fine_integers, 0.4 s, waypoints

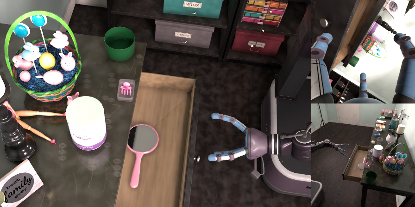R 456 -565 172, 0 -97 -26, 0 -26 97, 141, tips 0 -79 147, 67 39 146, -68 39 146. Camera 1041 -712 1286, -53 -4 -85, -14 99 4
45619,-56498,17223,18329,-7,-19,14052,0,-7877,14707,6745,3901,14619,-6759,3913,14643

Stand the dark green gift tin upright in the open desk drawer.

45610,-56491,28006,18342,-8,-17,14019,0,-7867,14712,6721,3883,14648,-6829,3937,14711
